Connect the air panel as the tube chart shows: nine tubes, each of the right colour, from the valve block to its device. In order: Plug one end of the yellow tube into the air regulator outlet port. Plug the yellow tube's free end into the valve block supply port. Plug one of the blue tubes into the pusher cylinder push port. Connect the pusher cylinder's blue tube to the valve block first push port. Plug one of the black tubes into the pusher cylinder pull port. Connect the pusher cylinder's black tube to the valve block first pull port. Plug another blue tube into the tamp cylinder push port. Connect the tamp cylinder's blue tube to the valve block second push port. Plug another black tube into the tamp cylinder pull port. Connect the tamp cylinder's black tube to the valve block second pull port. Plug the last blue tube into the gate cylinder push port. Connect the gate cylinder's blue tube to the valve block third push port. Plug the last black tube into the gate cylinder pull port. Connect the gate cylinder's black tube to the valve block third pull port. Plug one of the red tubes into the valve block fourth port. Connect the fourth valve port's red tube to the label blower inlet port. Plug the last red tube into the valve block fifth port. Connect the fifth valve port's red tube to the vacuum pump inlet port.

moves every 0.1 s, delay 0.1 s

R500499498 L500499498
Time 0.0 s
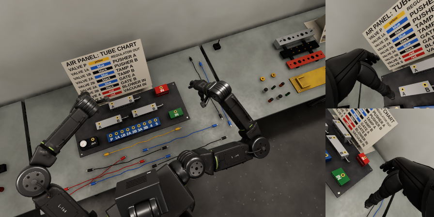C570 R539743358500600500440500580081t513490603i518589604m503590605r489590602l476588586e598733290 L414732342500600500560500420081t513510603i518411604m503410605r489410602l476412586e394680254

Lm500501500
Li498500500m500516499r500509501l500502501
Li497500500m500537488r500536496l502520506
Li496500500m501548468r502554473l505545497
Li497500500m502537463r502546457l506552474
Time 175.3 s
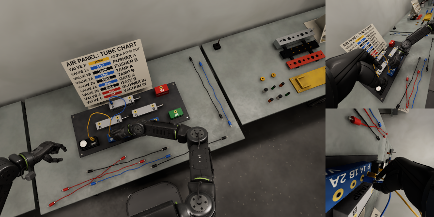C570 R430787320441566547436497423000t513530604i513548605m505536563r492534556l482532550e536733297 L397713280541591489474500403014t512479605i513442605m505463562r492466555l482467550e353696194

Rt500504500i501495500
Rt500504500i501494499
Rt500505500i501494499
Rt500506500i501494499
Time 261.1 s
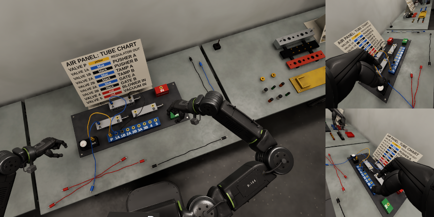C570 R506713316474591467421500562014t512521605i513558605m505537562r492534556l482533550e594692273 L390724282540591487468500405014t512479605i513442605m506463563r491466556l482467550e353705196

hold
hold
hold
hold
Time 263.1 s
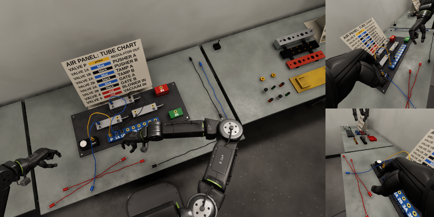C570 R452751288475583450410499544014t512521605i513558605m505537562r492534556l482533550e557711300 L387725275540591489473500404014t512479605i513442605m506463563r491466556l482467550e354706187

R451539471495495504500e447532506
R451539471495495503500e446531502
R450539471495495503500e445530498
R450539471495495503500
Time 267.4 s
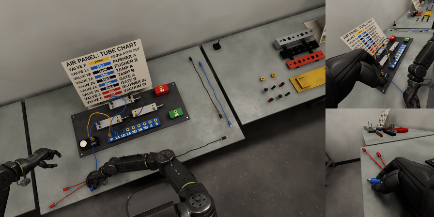C570 R401806249479571433404497527005t515526605i514551606m505537562r492534556l483533550e502750275 L387725275540591489473500404014t512479605i513442605m506463563r491466556l482467550e354706187

Rt498512496i501488496m500500499r500500498l500500499
Rt499518494i503482493m500500497l500500498
R502502498t499519494i503482493r500500497
Ri503482493m500500497l500500498
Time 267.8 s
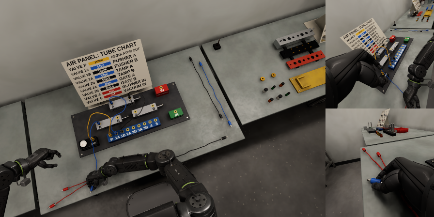C570 R401806249479571433404497527003t515527605i514549606m505537560r492534554l483533548e502750275 L387725275541591489473500404014t512479605i513442605m506463563r491466556l482467550e354706187

R502502498m500500497r500500498l500500498
Rr500500498
hold
Rm500500497r500500498l500500498
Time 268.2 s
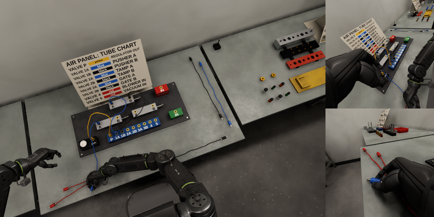C570 R401806249479571433404497527003t515528605i515550606m505537557r492534552l483533546e502750275 L387725275540591489473500404014t512479605i513442605m506463563r491466556l482467550e354706187

hold
hold
R501502498m500500498r500500498l500501498
hold
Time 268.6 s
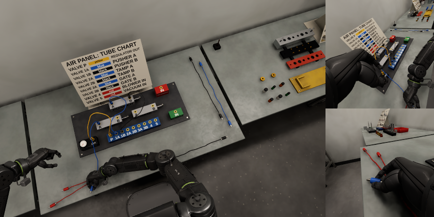C570 R401806249479571433404497527003t515528605i516550606m505537555r492534550l482533545e502750275 L387725275541591489473500404014t512479605i513442605m506463563r491466556l482467550e354706187

hold
Rm500501499r500501499l500501499
hold
R502502498
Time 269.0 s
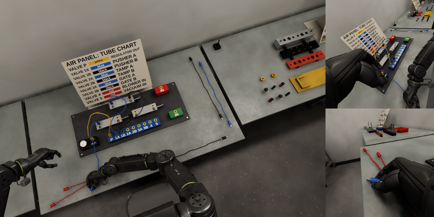C570 R401806249479571433404497527003t516528605i516550606m505537553r492534548l482535543e502750275 L387725275540591489473500404014t512479605i513442605m506463563r491466556l482467550e354706187

hold
Rr499501499
hold
hold
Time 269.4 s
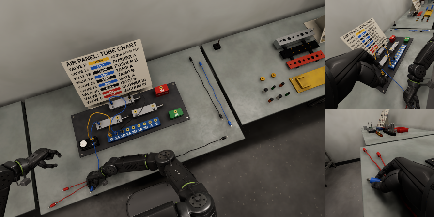C570 R401806249479571433404497527003t516528605i516550606m505538553r492535548l482535543e502750275 L387725275541591489473500404014t512479605i513442605m506463563r491466556l482467550e354706187

hold
hold
R502500499
R503488501502499500500
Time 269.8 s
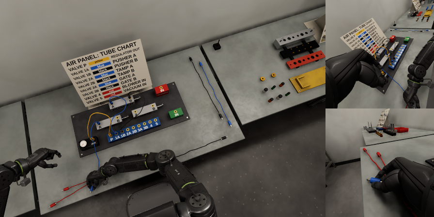C570 R401806249479571433404497527003t516528605i516550606m505538553r491535547l482535543e502750275 L387725275541591489473500404014t512479605i513442605m506463563r491466556l482467550e354706187

R505474505505497499500
R512462518512493498500
R520461531519489496500
R526467541524485496500
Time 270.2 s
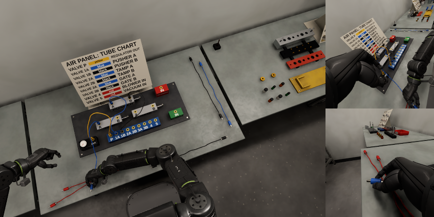C570 R403798252483576438403496522003t512528605i516550606m505538553r491535547l482535543e504746281 L387725275541591489473500404014t512479605i513442605m506463563r491466556l482467550e354706187

R528474546527484496500
R528481546528483497500
R528484545529483498500e512464526
R528486543529483500500e514466523
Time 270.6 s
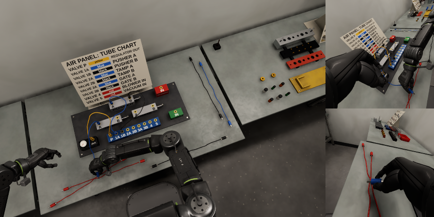C570 R412791268495592462400497504003t511529605i516550606m505538553r491535547l482535543e508733293 L387725275541591489473500404014t512479605i513442605m506463563r491466556l482467550e354706187

R528487542529483501500
R528487541528483502500
R527487541528483504500
R528488541528483505500
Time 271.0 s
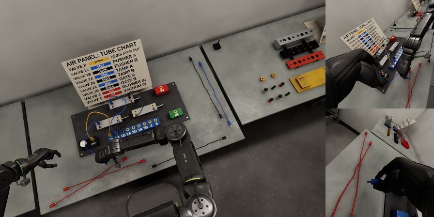C570 R421787283499600494401498483003t511529605i516550606m505538553r491535547l482535543e514723300 L387725275541591489473500404014t512479605i513442605m506463563r491466556l482467550e354706187

R528489541528483507500
R529489541527483508500t504515495i500484494r500501499
R529490542527483510500t503511497i499488496
R531489544526483511500t503509498i499489497m500500501r500501500l500500501
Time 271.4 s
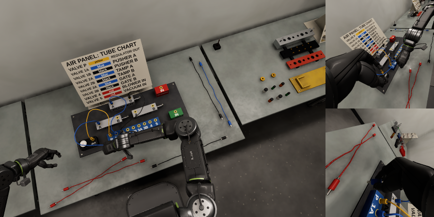C570 R431782300486595528408498461003t511528605i514550606m505538553r491536547l482535543e527715304 L387725275541591489473500404014t512479605i513442605m506463563r491466556l482467550e354706187

R532490546526483512500r500500501e537480504
R533492547524484513500t502510497
R532497547522485513500t502511497m500500501
R528506542517487512500
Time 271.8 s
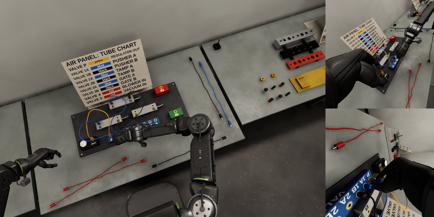C570 R441779316466580549417499444004t512527605i513550607m505538554r491536548l482535543e540709305 L387725275541591489473500404014t512479605i513442605m506463563r491466556l482467550e354706187

R523513535513490509500
R515519522508494506500
R508521511t501513496i502487495
R504516503t501511497i502488496
